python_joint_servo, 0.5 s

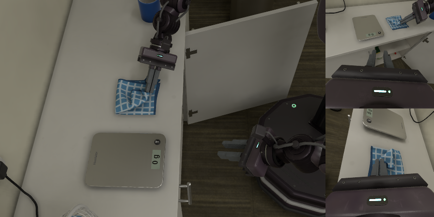R joints 62 94 -91 107 -12 7 -137, 520 -397 769, 70 34 -63, 67 -60 43, 2. L joints 82 40 -92 104 -29 -1 -99, 542 -60 857, 31 -76 -57, -93 -37 0, 21. Torso joints 585. Camera 898 213 1734, -31 -45 -84, -75 66 -8
right.servo_j([1.083, 1.643, -1.584, 1.866, -0.215, 0.123, -2.396])
right.gripper.move(0.002)
left.servo_j([1.437, 0.701, -1.613, 1.811, -0.511, -0.012, -1.728])
left.gripper.move(0.021)
torso.move(0.585)

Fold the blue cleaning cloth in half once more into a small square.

right.servo_j([1.074, 1.635, -1.590, 1.860, -0.209, 0.127, -2.390])
right.gripper.move(0.018)
